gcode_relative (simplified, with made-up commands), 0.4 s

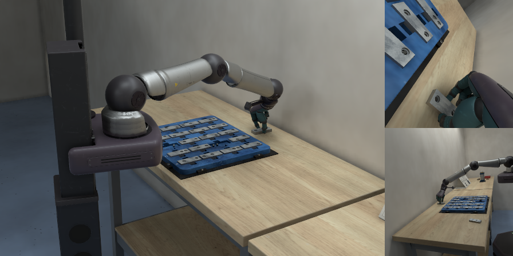R 663 444 11, 24 5 -97, -21 98 0, 13, tips 16 26 124, 15 65 125, 6 43 72, -10 40 64, -21 39 58. Base. Camera -137 -1435 810, 25 90 -37, 96 -26 0

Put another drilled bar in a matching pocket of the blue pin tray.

G91 G1 X-0.1 Y-0.9 Z6.0 A0.0 B0.0 C0.0 S0.3
M100 (thumb) 0.5 3.6 -2.5
M100 (index) 0.7 -3.2 -2.6
M100 (little) 1.9 -3.0 3.9
